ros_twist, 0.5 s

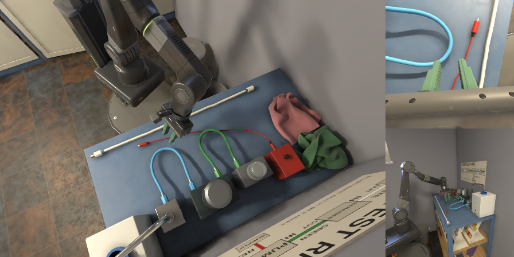R 509 -184 102, -8 -41 -91, -98 20 0, 28. Base. Camera 727 -316 785, -23 28 -93, 77 64 0

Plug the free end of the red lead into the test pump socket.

twist: {linear: {x: -0.132, y: -0.113, z: -0.039}, angular: {x: 0.00, y: 0.00, z: -0.61}}
gripper: {position: 0.028}
cmd_vel: {linear: {x: 0.000, y: 0.000}, angular: {z: 0.000}}
